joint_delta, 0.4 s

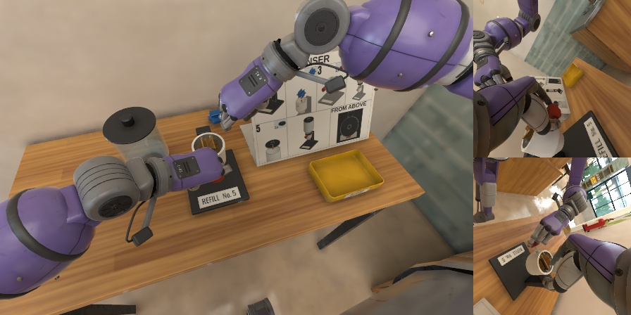R joints 82 66 -64 123 96 -61 -58, 417 -149 1055, 40 2 -92, -20 98 -7, 17, tips 15 25 124, 15 70 125, 6 43 73, -10 40 65. L joints 58 38 -68 125 -129 41 157, 359 -73 967, 35 -33 -88, 8 94 -33, 14, tips 15 -27 124, 15 -67 125, 6 -45 63, -10 -43 56. Torso joints 493. Base. Head -22 55. Camera 119 -27 1375, 54 -21 -82, -37 -93 0

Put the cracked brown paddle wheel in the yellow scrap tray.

R532378469500330501824505t500496501i500502501m500500502r500500501 L388488575568447570486486t504469488i506536484m500500500r500500500 B500500500
